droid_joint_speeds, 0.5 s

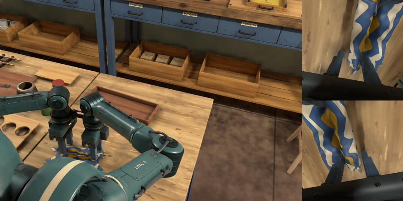R joints 66 18 -83 87 70 -90 -29, 447 -39 18, -5 -1 -100, 99 11 -6, 38. L joints 56 23 -70 94 62 -98 -20, 433 72 19, -6 0 -100, -99 -11 6, 39. Torso joints 388. Base. Camera -148 -415 816, 74 23 -63, 33 -94 4

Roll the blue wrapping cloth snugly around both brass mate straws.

[0.00, 0.00, -0.01, -0.01, -0.01, 0.01, -0.03, 0.66, -0.01, 0.00, 0.00, 0.00, -0.02, 0.02, 0.03, 0.65, 0.000, 0.000, 0.000, 0.000]
